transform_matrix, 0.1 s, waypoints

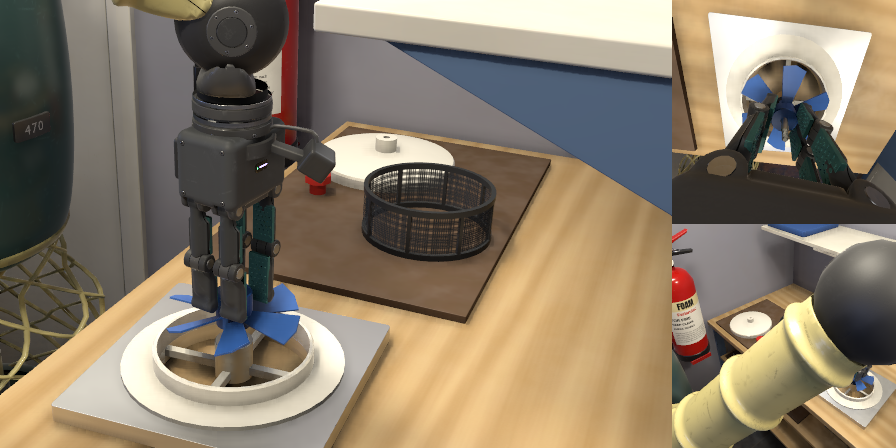R 683 -229 854, 0 0 -100, 0 -100 0, 28. Camera 1095 -802 1242, -44 80 -42, 87 49 4
matrix: 1.000 0.002 -0.003 0.683 0.002 -1.000 -0.005 -0.229 -0.003 0.005 -1.000 0.854; gripper: 0.028

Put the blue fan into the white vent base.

matrix: 1.000 0.001 0.000 0.683 0.001 -1.000 0.000 -0.227 0.000 0.000 -1.000 0.836; gripper: 0.000
